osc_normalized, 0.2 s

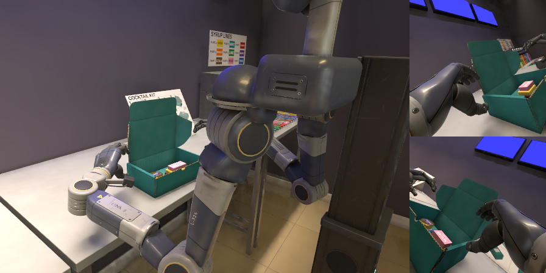R 489 -148 1031, 60 56 -58, 43 38 82, 70, tips 15 4 124, 21 89 125, 4 89 125, -12 90 121, -28 92 108. L 524 186 1008, 41 -74 -54, -48 33 -81, 63, tips 15 -9 124, 21 -87 126, 4 -87 125, -12 -87 122, -28 -88 109. Base. Camera -174 609 1368, 62 -72 -31, -75 -66 4

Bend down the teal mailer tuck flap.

[-0.007, 0.062, 0.098, -0.043, 0.048, -0.086, -0.47, 0.000, 0.000, 0.000, 0.000, 0.000, 0.000, 0.000, 0.000, 0.000, 0.000, 0.000, 0.000, 0.000, 0.000, 0.000, 0.041, 0.005, 0.052, -0.080, 0.151, -0.077, -0.23, 0.000, 0.007, 0.000, 0.000, 0.000, 0.000, 0.000, 0.008, 0.000, 0.000, 0.009, 0.000, 0.001, 0.009, 0.001, 0.000, 0.000, 0.000]
